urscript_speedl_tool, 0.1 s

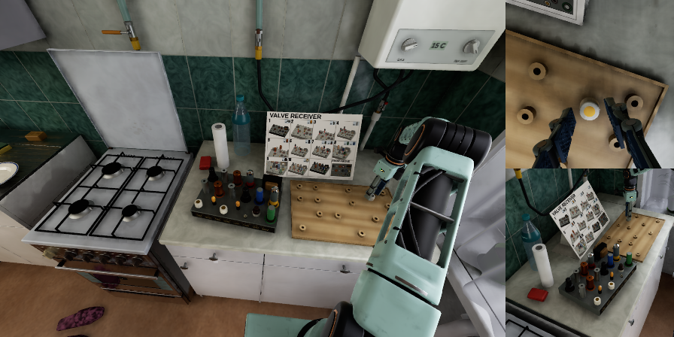R 509 666 548, 0 100 0, 89 0 46, 45. Base. Camera 713, 0 69 72, 100 0 0

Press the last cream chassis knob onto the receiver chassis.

speedl(in_tool([0.003, 0.001, 0.028, 0.01, 0.00, 0.04]), a=5)
rq_move(171)
set_base([0.000, 0.000, 0.00])
